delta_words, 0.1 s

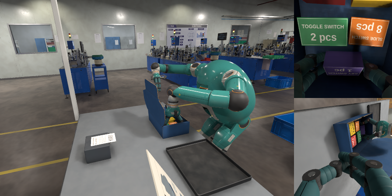R 76 337 1146, 5 67 -74, 6 -74 -67, 0, tips 0 2 141, 12 0 144, -12 0 144. L 134 477 798, 0 100 0, 96 0 29, 54, tips 0 36 146, 12 -35 147, -12 -35 146. Base. Camera 1304, -1 33 94, 100 3 0

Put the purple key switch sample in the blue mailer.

R right 0t500514491i500487493m500486492 L right 0 open 3t500502500i500498500m500498500 B500500500
